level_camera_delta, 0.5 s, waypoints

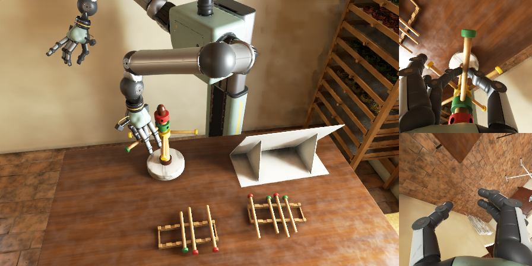R -528 634 1126, -38 87 -31, -44 -47 -76, 48, tips 0 -34 145, 23 32 146, 0 31 147, -23 102 129. L -207 773 797, 1 100 0, -77 1 64, 6, tips 0 12 145, 23 -78 145, 0 -12 147, -23 -78 145. Base. Camera 1036, 1 68 73, 100 -2 0

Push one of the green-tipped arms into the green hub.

R500500500500500500501t500500500i500500501m500500500r500499501 L504500505500499500494t500491496m500515493r500500500 B500500500
